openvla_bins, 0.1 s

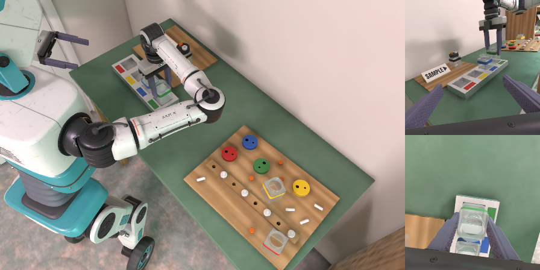R -155 -173 1192, 0 54 84, -77 54 -34, 55. L -488 -323 1246, 97 19 12, -10 84 -53, 128. Base. Camera 996, 0 -54 -84

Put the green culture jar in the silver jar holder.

128 129 130 128 128 128 98 128 128 128 128 128 128 255 128 128 128
